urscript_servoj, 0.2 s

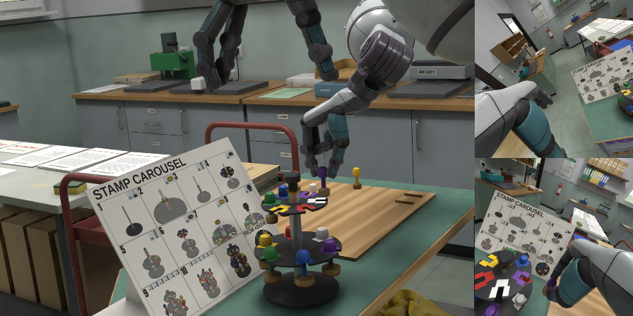R joints 117 19 -102 122 53 -91 126, 584 125 221, 5 17 -98, 96 -29 0, 6, tips 21 39 153, 24 76 155, 9 55 79. L joints 33 74 34 111 79 -103 11, 511 606 488, -1 0 -100, -100 0 1, 119, tips 21 14 152, 30 -130 154, 6 -130 154. Torso joints 497. Base. Camera 241 1377 590, 38 -89 -25, -93 -37 -10
servoj([2.0361, 0.3233, -1.7823, 2.1254, 0.9240, -1.5815, 2.2065]) # right
rq_move(242) # right
set_thumb([0.021, 0.039, 0.153]) # right
set_index([0.024, 0.076, 0.155]) # right
set_middle([0.009, 0.055, 0.079]) # right
servoj([0.5693, 1.2932, 0.5940, 1.9287, 1.3805, -1.7926, 0.1979]) # left
rq_move(0) # left
set_thumb([0.021, 0.014, 0.152]) # left
set_index([0.030, -0.130, 0.154]) # left
set_middle([0.006, -0.130, 0.154]) # left
set_torso([0.497])
set_base([0.000, 0.000, 0.0000])

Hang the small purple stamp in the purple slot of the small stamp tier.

servoj([2.0167, 0.2506, -1.7826, 2.0574, 0.9198, -1.5829, 2.2138]) # right
rq_move(255) # right
set_thumb([0.022, 0.046, 0.152]) # right
set_index([0.025, 0.069, 0.153]) # right
servoj([0.5688, 1.2900, 0.5962, 1.9307, 1.3798, -1.7931, 0.1985]) # left
set_base([0.000, 0.000, 0.0002])
